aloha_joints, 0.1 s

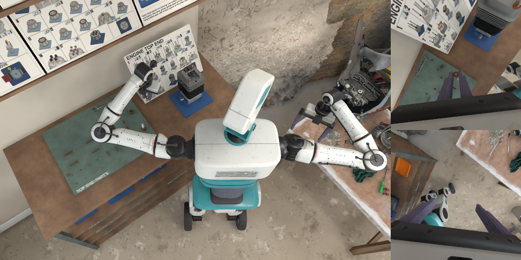R joints 73 109 -55 135 -63 105 -119, 196 -388 179, -18 10 -98, -50 -87 0, 128. L joints 102 81 -70 120 -82 112 23, 365 393 248, 17 8 -98, -28 -95 -13, 17. Torso joints 400. Base. Camera -430 190 1465, 45 -2 -89, -1 -100 2
[1.784, 1.410, -1.227, 2.095, -1.432, 1.947, 0.396, 0.13, 1.272, 1.895, -0.967, 2.349, -1.095, 1.833, -2.076, 1.00, 0.400, 0.000, 0.000, 0.000]

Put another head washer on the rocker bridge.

[1.815, 1.232, -1.242, 2.035, -1.404, 1.954, 0.459, 0.00, 1.271, 1.896, -0.969, 2.349, -1.097, 1.830, -2.077, 1.00, 0.400, 0.000, 0.000, 0.000]
